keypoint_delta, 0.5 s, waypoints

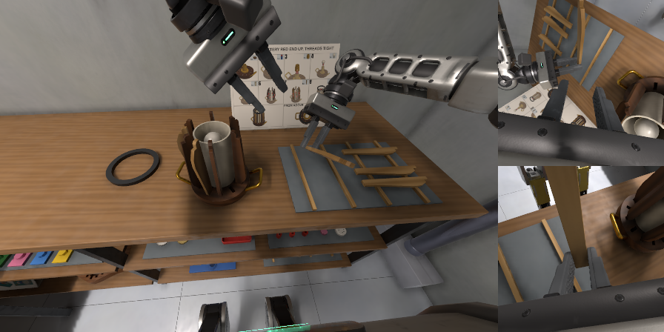R 162 299 343, -42 75 -51, -91 -35 23, 20. L 32 125 270, 59 78 20, -74 62 -26, 36. Base. Head -5 48. Camera 425, 0 74 67, 100 0 0

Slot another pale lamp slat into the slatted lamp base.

R519506484445475510487493514 L500500500500500500500500500 B500500500
